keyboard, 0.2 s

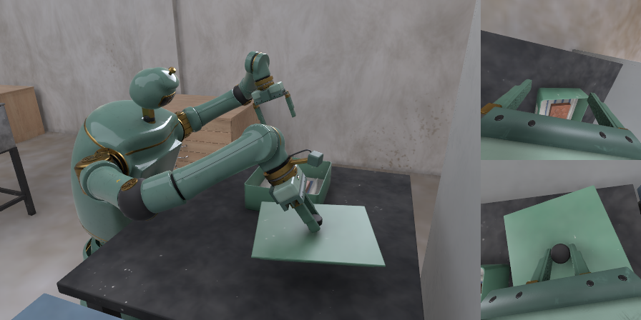R 147 424 665, 53 84 -13, -23 0 -97, 33. L 125 354 1248, 34 93 -14, 86 -37 -35, 109. Base. Camera 546, -1 38 92, 100 3 0

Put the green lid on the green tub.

R> a4 r5 w15 q4 x33
